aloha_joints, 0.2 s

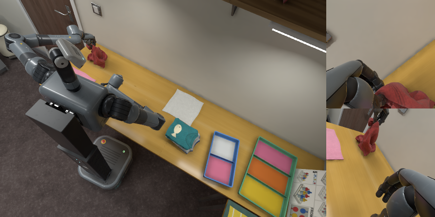R joints 24 40 -65 140 8 -85 54, 373 9 1003, 0 0 -100, 87 50 0, 34, tips 17 22 124, 26 72 124, 6 72 124, -15 72 121. L joints 43 88 -61 108 61 -38 41, 604 373 1026, 0 1 -100, -99 10 0, 0, tips 16 -43 121, 25 -59 124, 6 -59 123, -13 -55 121. Torso joints 764. Base. Camera -284 -513 2115, 50 11 -86, 40 -91 11
[0.748, 1.534, -1.064, 1.886, 1.065, -0.666, 0.710, 0.00, 0.016, -0.043, 0.121, 0.025, -0.059, 0.124, 0.006, -0.059, 0.123, -0.013, -0.055, 0.121, 0.411, 0.694, -1.141, 2.441, 0.145, -1.478, 0.940, 0.35, 0.017, 0.022, 0.124, 0.026, 0.072, 0.124, 0.006, 0.072, 0.124, -0.015, 0.072, 0.121, 0.764, 0.000, 0.000, 0.000]

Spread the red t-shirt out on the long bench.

[0.779, 1.536, -1.050, 1.932, 1.118, -0.695, 0.652, 0.00, 0.022, -0.072, 0.105, 0.023, -0.040, 0.116, 0.006, -0.050, 0.119, -0.013, -0.055, 0.121, 0.411, 0.694, -1.142, 2.441, 0.144, -1.477, 0.940, 0.35, 0.016, 0.022, 0.124, 0.026, 0.072, 0.124, 0.006, 0.072, 0.124, -0.015, 0.073, 0.121, 0.764, 0.000, 0.000, 0.000]
